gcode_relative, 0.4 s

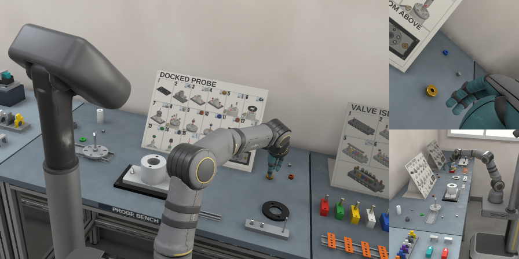R 545 -180 939, -1 -1 -100, 96 -29 -1, 36, tips 13 15 104, 20 64 106, 5 63 106. Base. Camera -456 -131 1592, 86 19 -48, 26 -96 9

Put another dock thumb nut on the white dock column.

G91 G1 X53.7 Y1.8 Z-23.6 A-0.1 B-0.2 C0.9 S35.7
